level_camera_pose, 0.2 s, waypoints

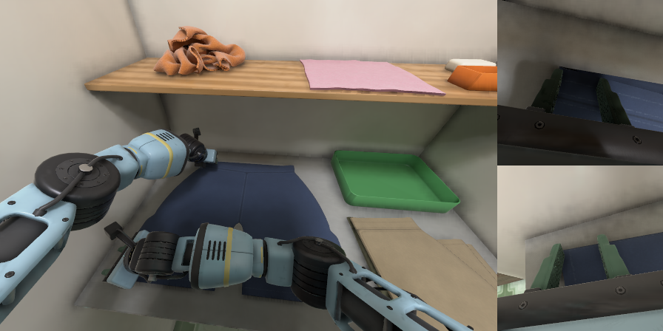R -343 492 176, -80 59 14, 17 0 98, 45. L -170 502 584, 9 79 60, 99 0 -14, 46. Base. Head -3 42. Camera 1323, 0 67 74, 100 0 0
R414623294420559514517500598045 L457625396509579560599500486046 B500500500 E500500

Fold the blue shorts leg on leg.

L458627396509579560599500486046 E499500
